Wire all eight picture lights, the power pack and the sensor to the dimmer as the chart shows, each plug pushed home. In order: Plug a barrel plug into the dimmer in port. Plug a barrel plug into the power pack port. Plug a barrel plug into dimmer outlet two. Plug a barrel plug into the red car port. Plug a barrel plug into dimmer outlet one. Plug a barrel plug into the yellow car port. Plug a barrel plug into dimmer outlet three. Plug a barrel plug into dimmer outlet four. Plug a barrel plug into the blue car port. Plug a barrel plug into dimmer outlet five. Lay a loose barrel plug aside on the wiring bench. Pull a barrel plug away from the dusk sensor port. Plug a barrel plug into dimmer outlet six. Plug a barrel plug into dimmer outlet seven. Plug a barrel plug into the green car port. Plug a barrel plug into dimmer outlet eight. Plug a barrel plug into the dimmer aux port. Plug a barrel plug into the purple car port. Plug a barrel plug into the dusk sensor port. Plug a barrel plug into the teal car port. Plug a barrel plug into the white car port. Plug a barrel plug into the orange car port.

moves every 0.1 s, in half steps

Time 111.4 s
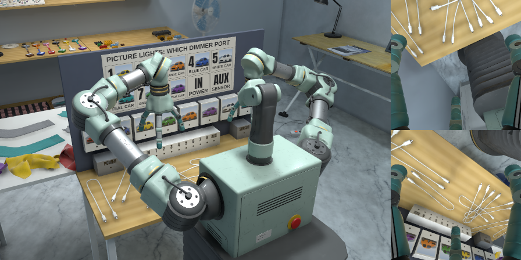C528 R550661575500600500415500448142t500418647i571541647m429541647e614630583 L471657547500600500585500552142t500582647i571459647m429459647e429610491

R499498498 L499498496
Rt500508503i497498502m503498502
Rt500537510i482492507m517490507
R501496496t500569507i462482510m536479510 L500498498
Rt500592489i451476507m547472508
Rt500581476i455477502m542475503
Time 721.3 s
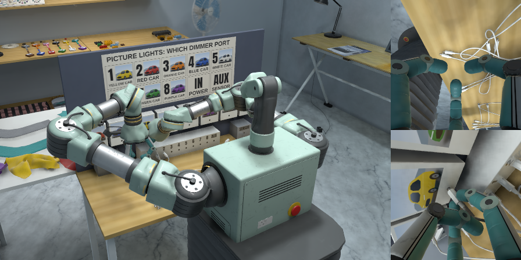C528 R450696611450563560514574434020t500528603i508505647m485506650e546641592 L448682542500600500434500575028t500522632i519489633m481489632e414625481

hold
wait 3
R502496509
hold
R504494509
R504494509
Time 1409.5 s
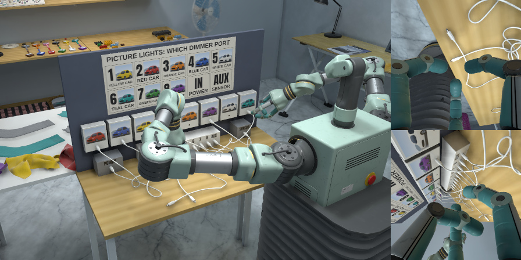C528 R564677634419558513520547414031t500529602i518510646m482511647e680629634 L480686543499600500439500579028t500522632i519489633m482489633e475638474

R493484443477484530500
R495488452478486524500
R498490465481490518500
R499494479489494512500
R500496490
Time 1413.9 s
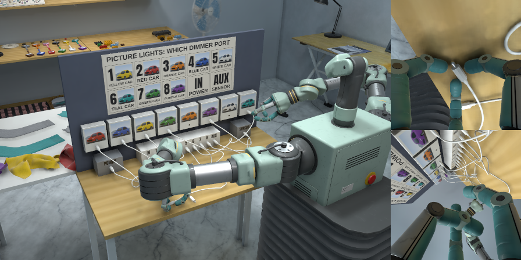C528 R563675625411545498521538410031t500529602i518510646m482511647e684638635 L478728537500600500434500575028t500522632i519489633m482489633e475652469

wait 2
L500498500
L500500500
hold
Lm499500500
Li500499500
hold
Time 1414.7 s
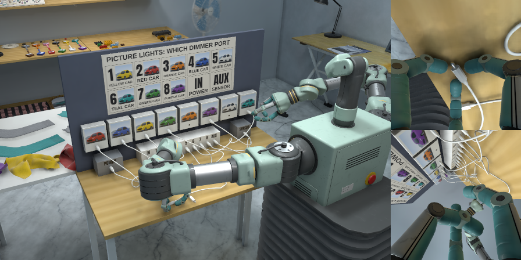C528 R563675625411545498521538410031t500529602i518510646m482511647e684638635 L478729537500600500434500575028t500522632i519489632m481489632e475652469

hold
Lt500495500i496502500m504502500
hold
L502498499
Lt500497500i496502500m504502500
L502498499t500497500i496502500m504502500
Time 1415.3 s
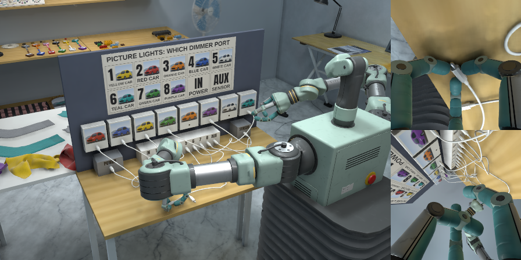C528 R563675625411545498521538410031t500529602i518510646m482511647e684638635 L478729538500600500434500575018t500517632i515491632m486491632e475652469

Lt500501500i496502500m504503500
Li499501500m499500500
Lt500499499i498501499m501501499
Lt500496498i497502497m502502497
L502494499m504502497
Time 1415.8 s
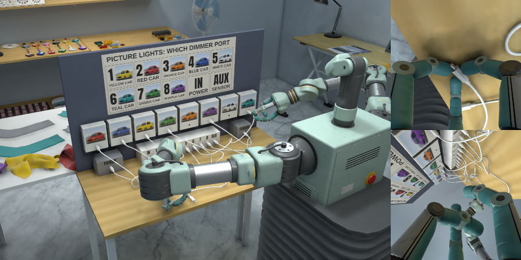C528 R563675625411545498521538410031t500529602i518510646m482511647e684638635 L478729537500600500434500575014t500516632i512492632m488493631e475652469

L502486500i497502498m504502498
L502478500m503502499
L502476499t500498499i498502499m500501500
L502476499i499502500m499501501
L502476499
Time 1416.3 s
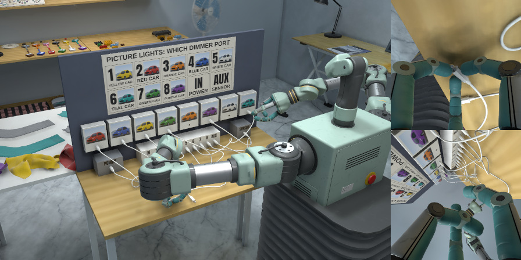C528 R563675625411545498521538410031t500529602i518510646m482511647e684638635 L478725537500600500434500575013t500516632i512492632m489493631e475651469

L500478500
Lt500497499m501501500
hold
L502496499
hold
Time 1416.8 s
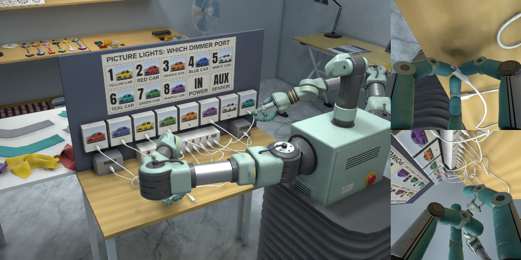C528 R563675625411545499521538410031t500528602i518510646m482511647e684638635 L478723537500600500434500575013t500516632i512492632m489493632e475651468

Li498503498
L500490500
L495474503
L488452506500502500500
L483434510500506500500
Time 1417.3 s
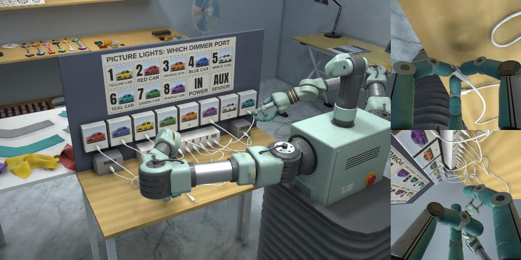C528 R563675625411545498521538410031t500529602i518510646m482511647e684638635 L476718538500600500434500575013t500516632i512493632m489493632e475650468

L482424514500508502500
L486418517500510502500
L487416520498510500500e496466526
L491416522498512500500
L494418525500514500500
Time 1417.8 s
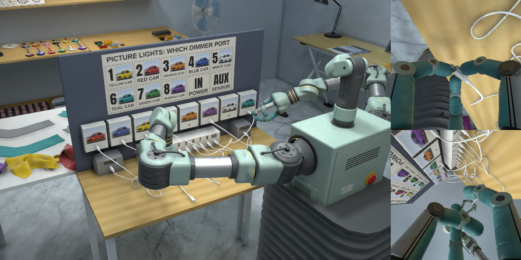C528 R563675625411545499521538410031t500529602i518510646m482511647e684638635 L473700543500600499441500581013t500516632i512493632m489493632e475644472

L505420530503516503500
L517424535505518503500
L530428540507518504500
L538434542507518504500
L543440545509518506500
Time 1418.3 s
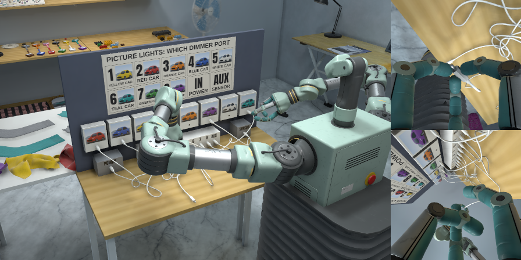C528 R563675625411545499521538410031t500529602i518510646m482511647e684638635 L477684551497600504452495588013t500516632i512493632m489493632e474637478

L545448547511520507500
L550454551511522505500
L553460553513526505500
L557468556514528503500t500497498i499502499e504476546
L557476556516528504500
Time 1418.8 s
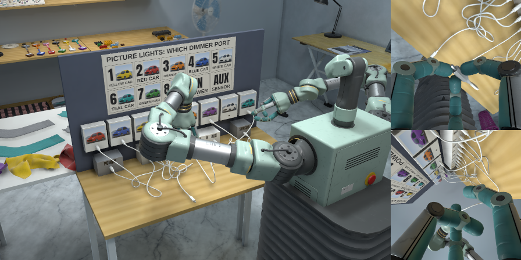C528 R563675625411545498521538410031t500529602i518510646m482511647e684638635 L487676563495599513468486594013t500516632i512493632m489493632e475631488

L559480557516528504500
L559482557516530504500
L559484555516530502500
L559486555518530500500
L559488555518530500500
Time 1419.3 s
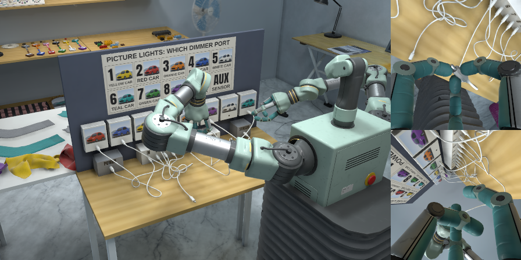C528 R563675625411545499521538410031t500529602i518510646m482511647e684638635 L501672578498596528493472596013t500516632i512493632m489493632e475629497

L561490555518530500500
L559492555518530500500
L559494557519532498500
L559496557519532496500
L558500559519532496500
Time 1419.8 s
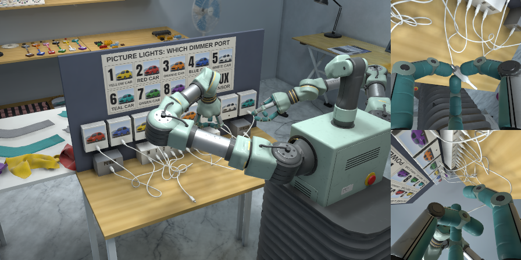C528 R563675625411545498521538410031t500529602i518510646m482511647e684638635 L515671591507591540516459590013t500516632i512493632m489493632e476631507

L556502558520530494500
L554508560518530494500
L552514559518530492500
L552520561518532492500
L550524559518530492500
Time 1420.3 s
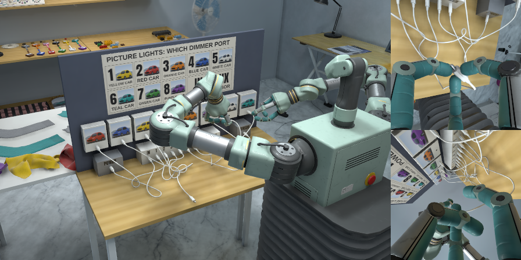C528 R563675625411545499521538410031t500528602i518510646m482511647e684638635 L527674606522584549534446577013t500516632i512493632m489493632e477637518

L548526558518530492500
L546530558516528491500
L544532557517528490500
L544536557517528490500
L541536553515526489500
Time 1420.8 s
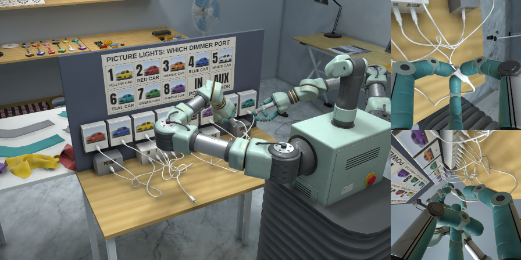C528 R563675625411545499521538410031t500529602i518510646m482511647e684638635 L538682620539576552545435561013t500516632i512493632m489493632e480648528

L533532545512522491500
L523522532510516492500
L512510517
hold
hold
hold
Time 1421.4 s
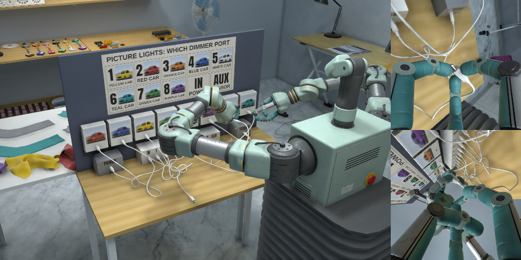C528 R563675625411545498521538410031t500529602i518510646m482511647e684638635 L542686626547571552548430553013t500516632i512493632m489493632e482655533

R491502496501498502500
R481508495503496503500e477506509
R468514495505494505500
R460516497505494505500 Li499502500m500502499
R456518496505496505500
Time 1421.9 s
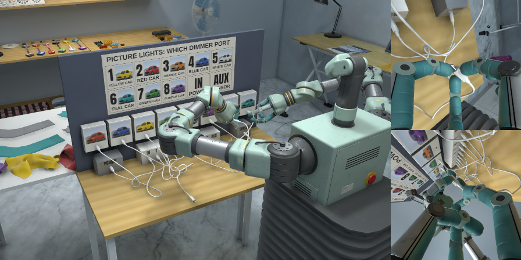C528 R558677625410543497523540411031t500529602i518510646m482511647e680640636 L542686626547571552548430553013t500516632i512493632m489493632e482654533

R455518498
R455516500501498502500
R456516502
R462514504e455510508
R470510503
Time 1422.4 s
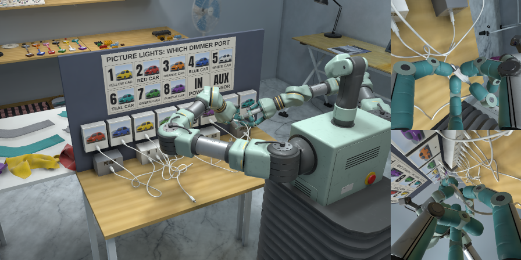C528 R548681625409542496523542412031t500529602i518510646m482511647e670646639 L542686626547571552548430553013t500516632i512493632m489493632e482654533

R484506500
R494502499
hold
hold
Ri495498501m505497501
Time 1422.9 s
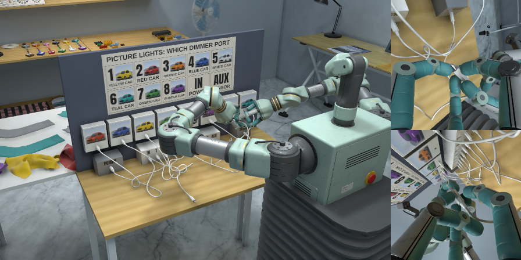C528 R546682626409542496523542412031t500529602i518510646m482511647e668646639 L542686626547571552548430553013t500516632i512493632m489493632e482654533

hold
hold
Ri495497500m505497500
Ri495497500m505497500
Ri495497500
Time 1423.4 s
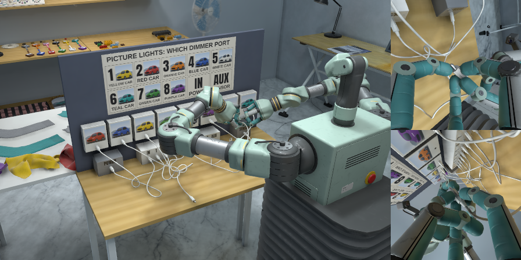C528 R546682626409542496523542412023t500529602i512507648m486508649e668646639 L542686626547571552548430553013t500516632i512493633m489493632e482654533

Ri495497499m505497500
Ri494496499m506497499
Ri493496498 Li498503498
Ri492496497 Lt500496498
Ri489496495 Li496504497m501503499
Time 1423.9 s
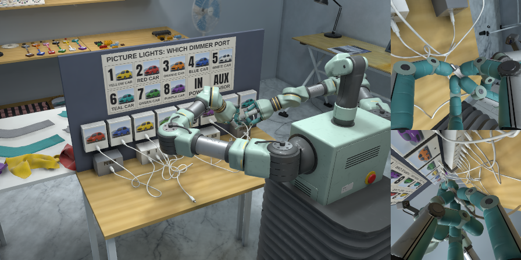C528 R546682626409542496523542412021t500529602i510505649m486507650e668646639 L541686626547571552548430553013t500515632i512493633m489493632e482654533

Ri488497495 L503498497
Lt500496498
Lt500497498i497503498m501502499
Lt500499500i499501500m500501500
Lt500501500i501500500m499499500
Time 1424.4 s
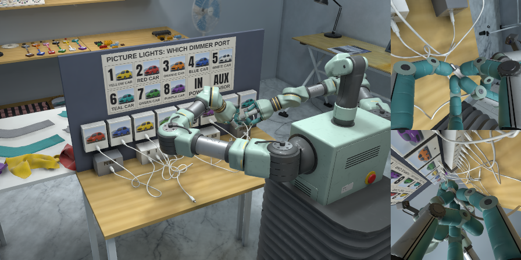C528 R546682626409542496523542412021t500528602i509505648m485506651e668646639 L541685626547571552548430553013t500516632i512493633m489493632e482654533

Lt500502500i502499500m498499500
Lt500504500i503498499m496498500
Lt500505500i504498499m495498500
Lt500506500i506497499m494497500
Li504498500m495498501
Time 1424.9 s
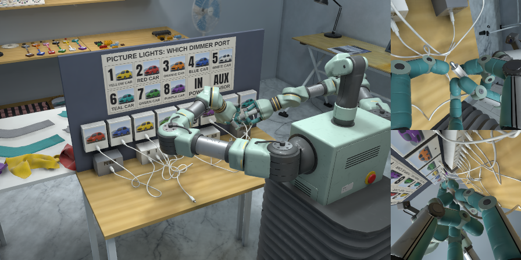C528 R546682626409542496523542412020t500529602i507503648m484506651e668646639 L542686626547571552548430553025t500522632i518490632m484490632e482654533

Lt500501500
hold
hold
hold
L495496503
L488496509
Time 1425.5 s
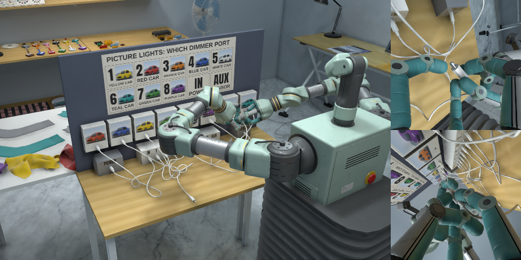C528 R546682626409542496523542412020t500529602i507503648m484506651e668646639 L541686626547571552548430553028t500522632i519489632m482489632e482654533

L480496516
L474494516
L471488512
L468480505
L470476495
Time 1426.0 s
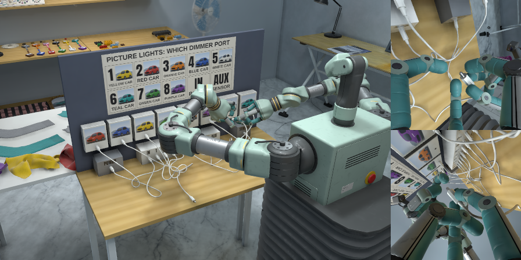C528 R546682626409542496523542412020t500528602i507503647m484506651e668646639 L536684629547571552548430553028t500522632i519489632m482489632e482653533

L474472488
L479472483
L482470481
L486472482
L489476485
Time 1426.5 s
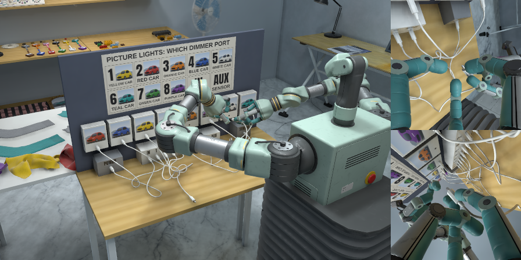C528 R546682626409542496523542412020t500529602i507503647m484506651e668646639 L530678626547571552548430553028t500522632i519489632m482489632e480650530

hold
L497492493
hold
hold
hold
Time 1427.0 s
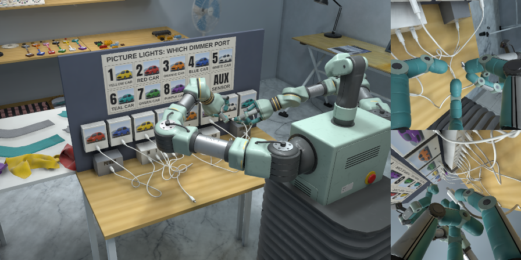C528 R546682626409542496523542412020t500528602i507503647m484506651e668646639 L529677625547571552548430553028t500522632i519489632m482489632e480649529

L499486479495494503500
L494476455492486508500
L488460429487478513500
R501496496502502500500 L485456412482472514500
R503496503505504497500 L482452408478468513500
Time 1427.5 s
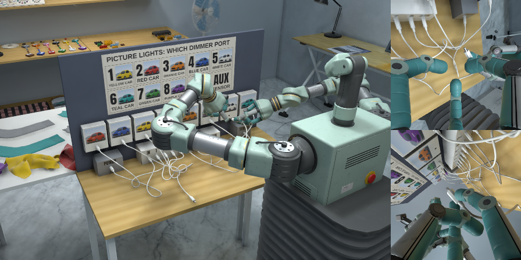C528 R545682626409541496523542412020t500529602i507503647m484506651e668646639 L527671615536578552545437563028t500522632i519489632m482489632e478642522

R506498510510508492500 L482456410478466513500
R508498518515510487500 L481462415479464512500
R509498523518514484500 L479470421479464510500
R510498527521516482500 L478478427477464509500
R510500529521516482500 L478484433478466507500
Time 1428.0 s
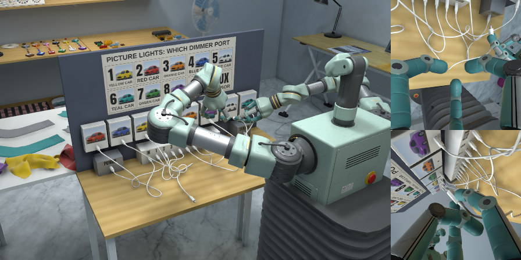C528 R547682630414549509520550416020t500528602i507503647m484506651e666642639 L522664596516588545529452583028t500522632i519489632m482489632e477630511

R508502528519516482500 L477488439478464505500
R506502528519516482500e468460495 L478494444478464505500
R504504528519518480500 L478498446481462504500
R505504530519518480500 L479500448481462504500
R504502528518516477500 L477498449481462502500
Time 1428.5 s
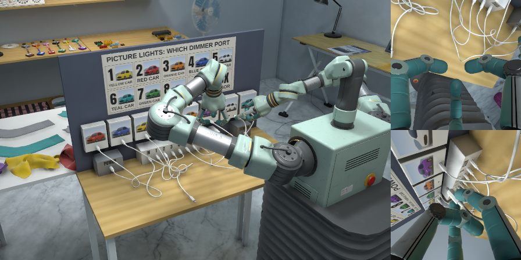C528 R548684638424559527518559421020t500529602i507503647m484506651e660634638 L516664583501594533504467594028t500522632i519489632m482489632e478625506

R504504526518516477500 L478502452482464500500
R505506524516516477500 L478506452482462498500
R505506524515518479500 L478508454482462498500
R504508526516518477500 L477512456482462498500
R502510527516516477500 L479514458482462496500
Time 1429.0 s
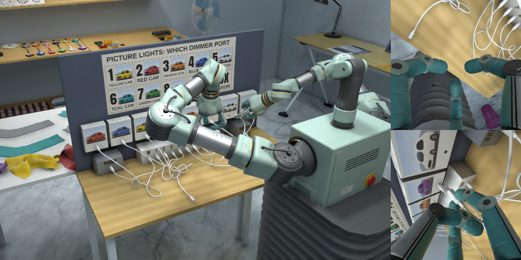C528 R549686645439566544519566427020t500528602i507503647m484506651e650626636 L510666572495598519476480595028t500522632i519489632m482489632e478623502

R499514531514516476500 L480518463484462496500
R496516534513516478500e438478484 L479520464485460494500
R491524539510514482500 L479526468487460495500
R486530544507510487500 L480528471487460493500
R485532540504506493500 L482532473489462493500
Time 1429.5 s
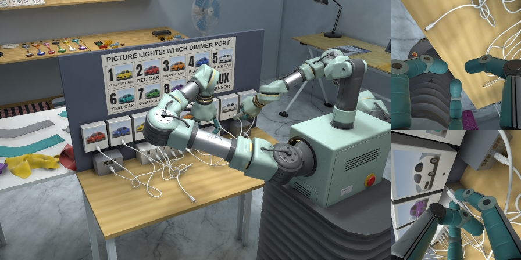C528 R548691653456570556522569431020t500529602i507503647m484506651e638623633 L505671563496600506447492584028t500522632i519489632m482489632e476626498

R486526532 L483534478489462493500
R494516517 L486532482491466494500
L489528487493472496500
L494516492497484497500
R502498499 L499506496
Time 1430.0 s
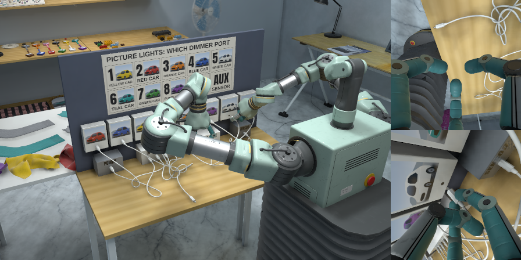C528 R546695657457570557522569431020t500528602i507503647m484506651e635626634 L501678559499600499428500569028t500522632i519489632m482489632e475631496

L502498499500498500500
hold
hold
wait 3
L504498501
hold
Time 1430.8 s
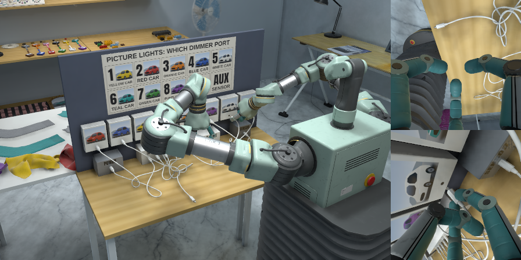C528 R546695657457570557522569431020t500529602i507503647m484506651e635626634 L501679559500600499427500569028t500522632i519489632m482489632e475631496

hold
hold
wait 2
R500496502502498500500
R497496505
R496498509503498503500
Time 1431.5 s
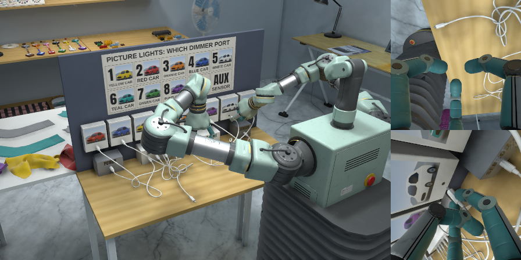C528 R545695658457570557522570432020t500529602i507503647m484506651e635626634 L502679560500600499427500569028t500522632i519489632m482489632e475631496

R496498509505498503500
hold
hold
hold
hold
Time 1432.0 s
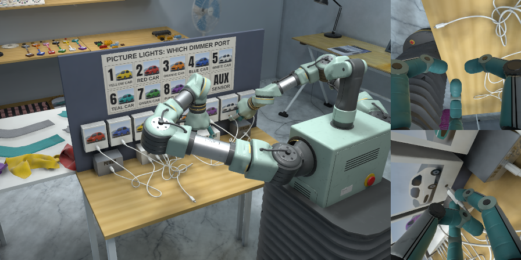C528 R544695659455568558522572434020t500528602i507503647m484506651e635627634 L502679560500600499427500569028t500522632i519489632m482489632e475631496

hold
hold
R502500500
R503500503
R503500503
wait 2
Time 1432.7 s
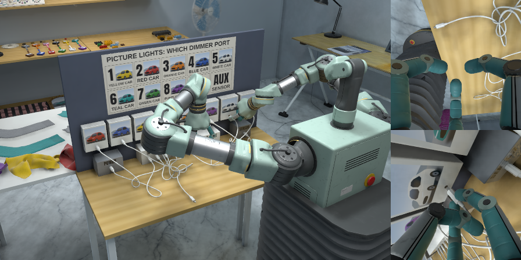C528 R544696660455568558522572434020t500529602i507503647m484506651e635628634 L501679560500600499427500569028t500522632i519489632m482489632e475631496

R502498500
R500498502
R499498504
R499498504
R501498504
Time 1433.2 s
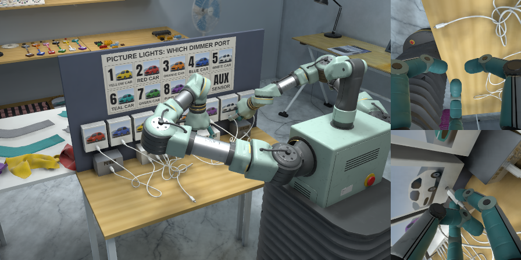C528 R544696661455568558522572434020t500529602i507503647m484507651e635628634 L501679560500600499427500569028t500522632i519489632m482489632e475631496

R501498504
R501496506
R498496508
R498496508
R498498508
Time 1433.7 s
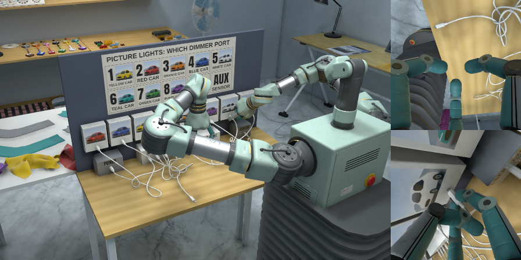C528 R543696661455568558522572434020t500529602i506504647m483508651e635628634 L502679560500600499427500569028t500522632i519489632m482489632e475631496

R500498508
hold
hold
hold
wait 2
R503496505
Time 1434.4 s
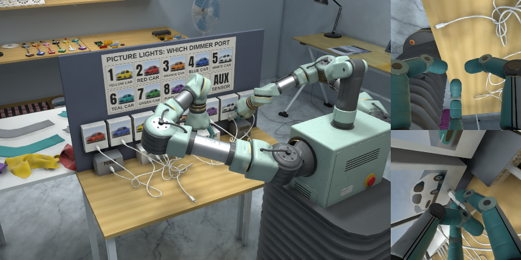C528 R543696662455568558522571434021t500529602i506504647m483509651e635629634 L502679560500600499427500569028t500522632i519489632m482489632e475631496

R503494507
hold
R503494507
hold
hold
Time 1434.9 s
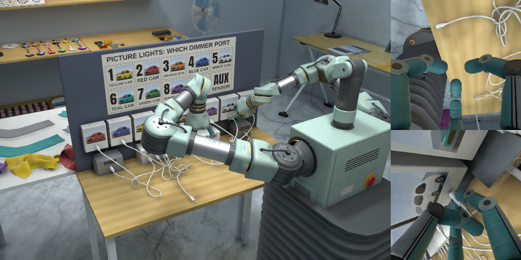C528 R543695662455568558522571434021t500529602i506504647m483509651e635629634 L502679560500600499427500569028t500522632i519489632m482489632e475631496

hold
Ri505503500m496503499
Rt500499498
Rm496503499
Rt500499498i505503500m496503499
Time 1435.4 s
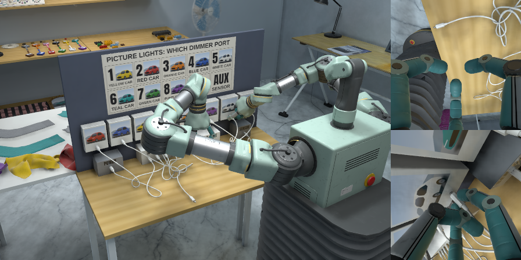C528 R543695663455568558522572434026t500528601i509506647m480512651e635629634 L501679560500600499427500569028t500522632i519489632m482489632e475631496

Rt500500499i505503500m496502499
Ri505502500m499500499
Ri506503500m502499498
Rt500500501m503498498
Rt500500502m503498498
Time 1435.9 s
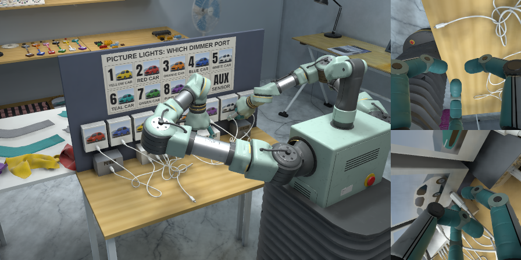C528 R543695663455568558522572434032t500528600i516510647m479512648e635629634 L501679560500600499427500569028t500522632i519489632m482489632e475631496

Rt500500502m503498498
Rm502499499
Rt500500501
hold
R503498497498500500500
R504500491493500496500
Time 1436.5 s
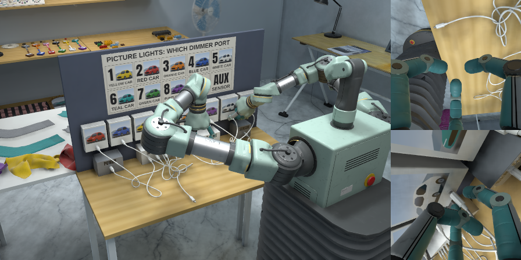C528 R543695663455568558522571433031t500528602i518511647m481511647e635629634 L501679560500600499427500569028t500522632i519489632m482489632e475631496

R504502484485498492500e493492496
R505502481481496492500
R505502481479496491500
R505502487
R504500493493500496500
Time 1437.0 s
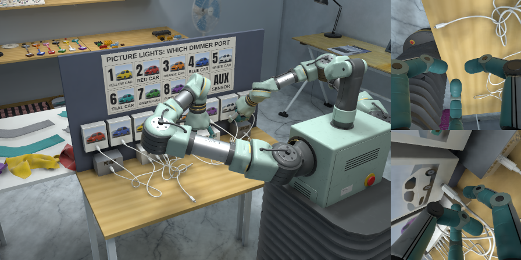C528 R544697659459577548527561426031t500528602i518511647m482511647e634627634 L501679560500600499427500569028t500522632i519489632m482489632e475631496

hold
hold
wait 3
R504496501
hold
hold
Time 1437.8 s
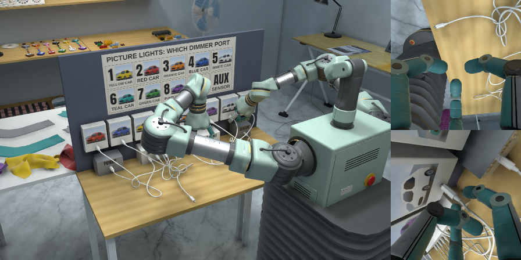C528 R544697659459578548528560425031t500528602i518511647m482511647e634627634 L501679560500600499427500569028t500522632i519489632m482489632e475631496

R504498499
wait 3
R502496499
hold
hold
R502496499
hold
R503496497
hold
hold
